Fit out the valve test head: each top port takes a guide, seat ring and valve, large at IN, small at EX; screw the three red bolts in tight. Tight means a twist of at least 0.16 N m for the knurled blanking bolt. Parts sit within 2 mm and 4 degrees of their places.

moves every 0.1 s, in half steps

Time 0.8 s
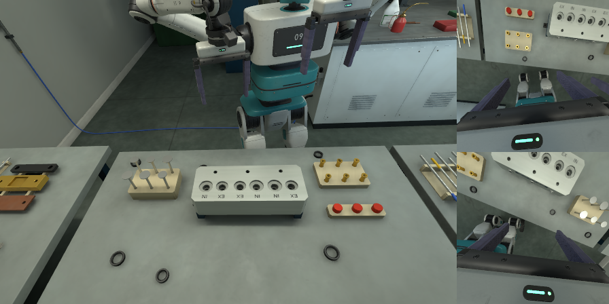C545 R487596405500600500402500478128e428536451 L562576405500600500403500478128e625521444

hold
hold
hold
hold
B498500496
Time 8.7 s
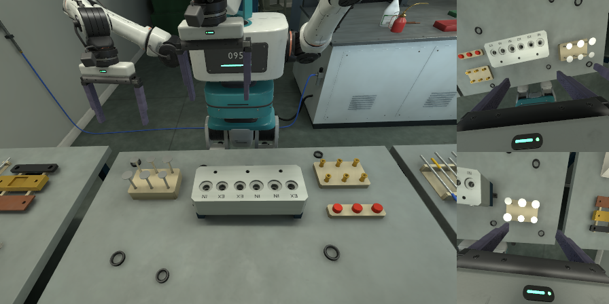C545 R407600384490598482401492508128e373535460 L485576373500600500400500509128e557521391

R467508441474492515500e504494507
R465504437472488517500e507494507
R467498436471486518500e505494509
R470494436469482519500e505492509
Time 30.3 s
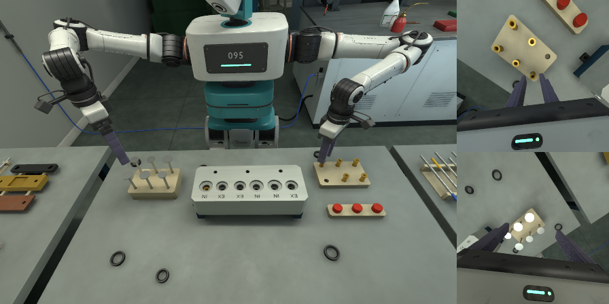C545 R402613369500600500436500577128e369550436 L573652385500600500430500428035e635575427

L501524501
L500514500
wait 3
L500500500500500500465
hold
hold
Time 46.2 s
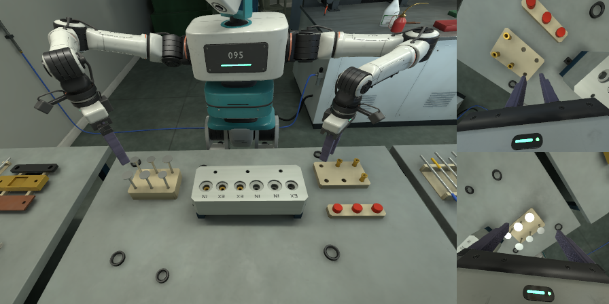C545 R402614369500600500436500577128e369550436 L573641378499600500430499428035e633571423

L593536535
L568536525
L540534515
L517520507
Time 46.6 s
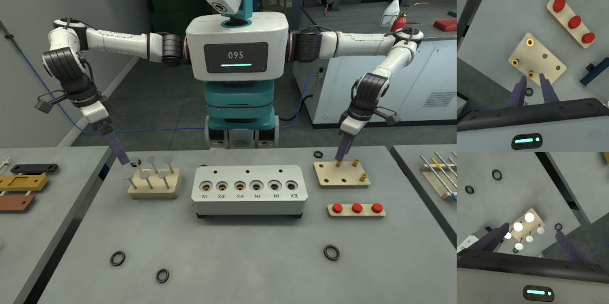C545 R402613369500600500436500577128e369550436 L588649384499600500430499428035e637576441

L505506503
L500500500
hold
hold
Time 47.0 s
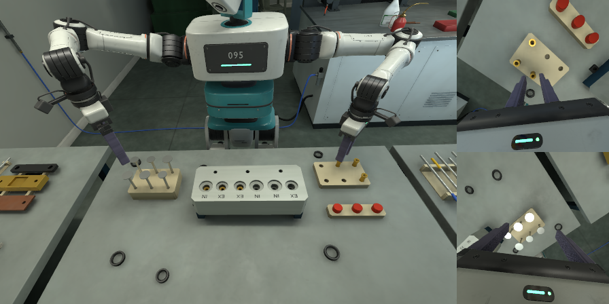C545 R402613369500600500436500577128e369550436 L588650384500600500430500428035e637576441

hold
L500512500
L499524501
L499528501
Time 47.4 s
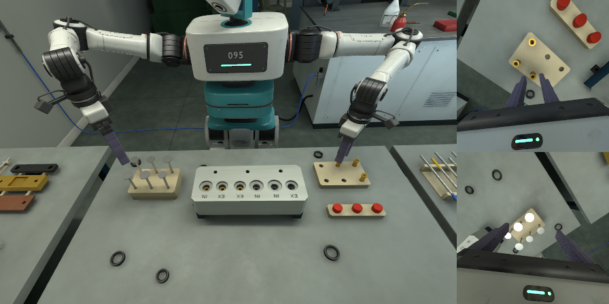C545 R402613369500600500436500577128e369550436 L588652384500600500430500428035e637576441

L500526500
L500516500
hold
hold
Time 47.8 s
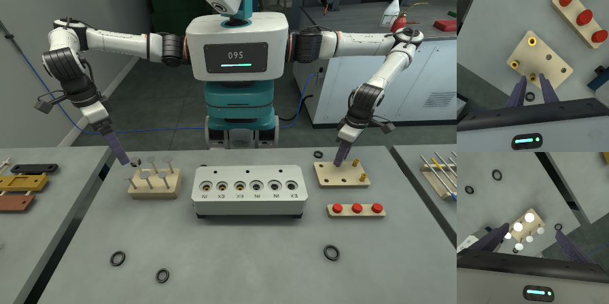C545 R402613369500600500436500577128e369550436 L588656385500600500430500428035e637576440

L500498500500500500465
hold
hold
hold
hold
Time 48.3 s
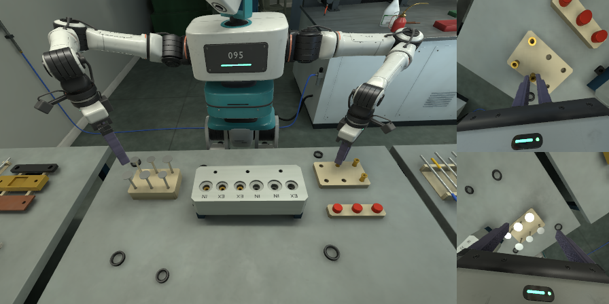C545 R402613369500600500436500577128e369550436 L588656385500600500430500428017e637576441

hold
L500498500
L500480500
L495458497
L472442487
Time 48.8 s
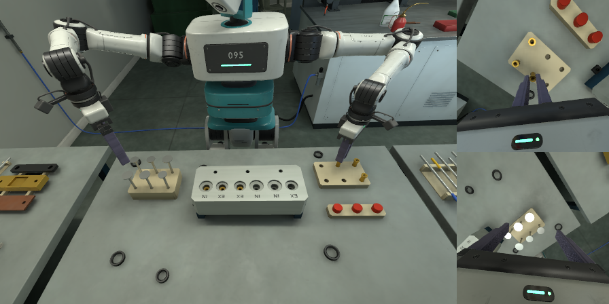C545 R402613369500600500436500577128e369550436 L588651384500600500430500428017e637576441

L448434474
L428440468
L420446464e472462402
L416450463e463452402
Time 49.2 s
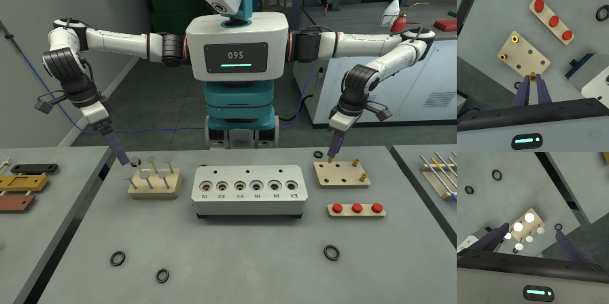C545 R402614369500600500436500577128e369550436 L573638378500600500430501428017e633570423

L416450460
L414452461
L413456460
L410466459
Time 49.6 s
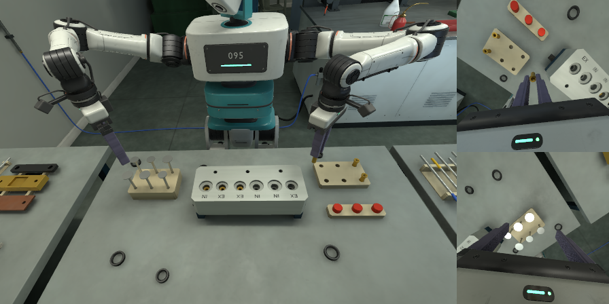C545 R402613369500600500436500577128e369550436 L555627369501600501430501428017e621560402

L407476459
L405486456
L405496456e417478437
L403500458e413482444
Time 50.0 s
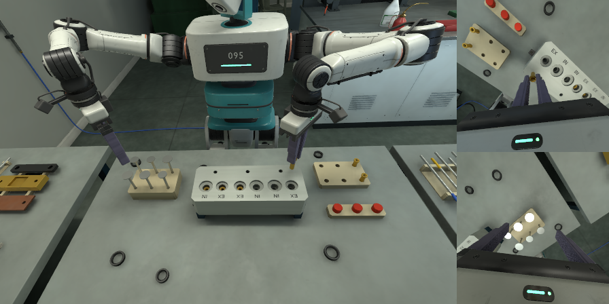C545 R402613369500600500436500577128e369550436 L534624360501600501430501428017e604555386

L403500455e411488451
L405500456
L410502459
L434512468
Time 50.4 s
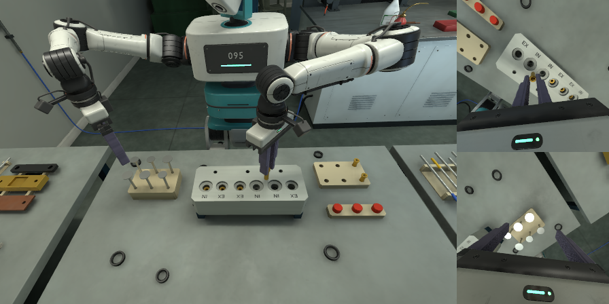C545 R402614369500600500436500577128e369550436 L513624351501600501430501428017e583553376

L460520479
L485514489
L497506497
hold
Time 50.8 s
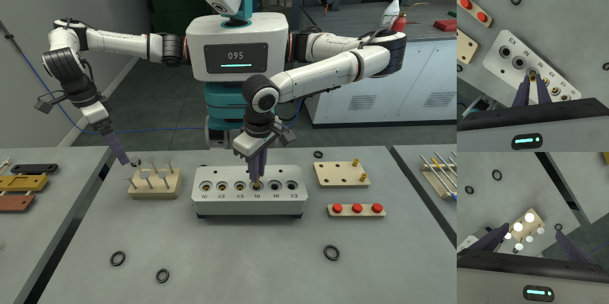C545 R402613369500600500436500577128e369550436 L508627348500600500430500428017e578555374

hold
L501516499
L500532500
L500534500
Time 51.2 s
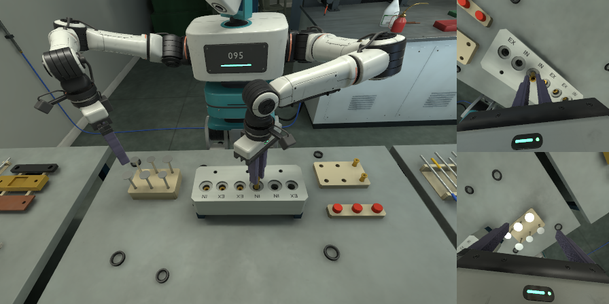C545 R402613369500600500436500577128e369550436 L508630348500600500430500428017e578557374

L500528500
L500528500
L500526500
L500516500
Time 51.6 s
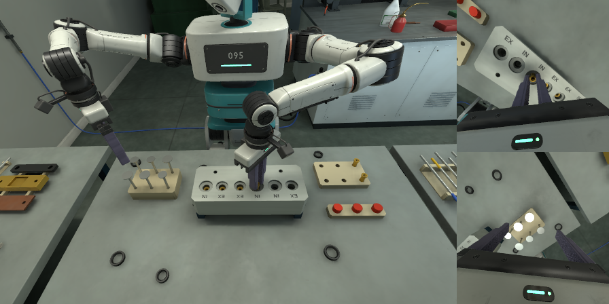C545 R402613369500600500436500577128e369550436 L508636348500600500430500428017e578560373

L500506500
hold
hold
L500500500500500500518
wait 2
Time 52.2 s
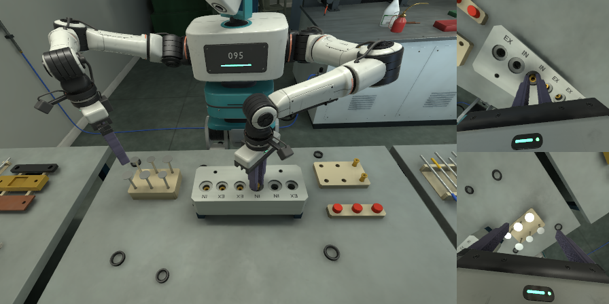C545 R402613369500600500436500577128e369550436 L508637348500600500430500428017e578560373

hold
hold
hold
L501496499
